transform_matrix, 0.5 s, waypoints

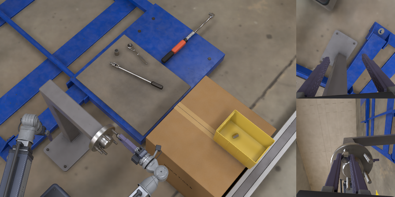R 607 46 628, 1 100 0, -17 0 -99, 19. L 386 413 390, 0 0 -100, -58 81 0, 80. Camera 238 -427 2318, 32 28 -91, 67 -74 1
right matrix: 0.986 -0.169 0.008 0.607 -0.008 0.000 1.000 0.046 -0.169 -0.986 -0.001 0.628; gripper: 0.019
left matrix: -0.812 -0.584 -0.002 0.386 -0.584 0.812 0.001 0.413 0.001 0.002 -1.000 0.390; gripper: 0.080

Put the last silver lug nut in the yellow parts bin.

right matrix: 0.979 -0.205 0.008 0.607 -0.008 0.004 1.000 0.042 -0.205 -0.979 0.002 0.628; gripper: 0.034
left matrix: -0.812 -0.584 -0.002 0.386 -0.584 0.812 0.002 0.413 0.000 0.002 -1.000 0.390
